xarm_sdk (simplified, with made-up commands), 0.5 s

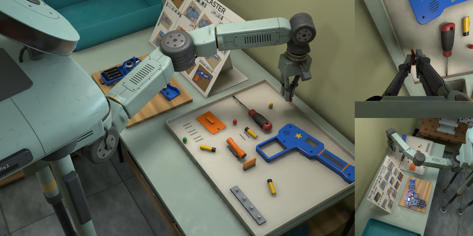R 861 -150 90, 0 0 -100, -91 41 0, 8. Base. Camera -41 -734 1004, 43 56 -71, 78 -62 -3
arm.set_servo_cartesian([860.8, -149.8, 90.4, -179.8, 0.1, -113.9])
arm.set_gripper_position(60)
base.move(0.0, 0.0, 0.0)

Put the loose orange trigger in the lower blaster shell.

arm.set_servo_cartesian([784.7, -40.6, 114.0, -180.4, -0.5, -127.8])
arm.set_gripper_position(1)
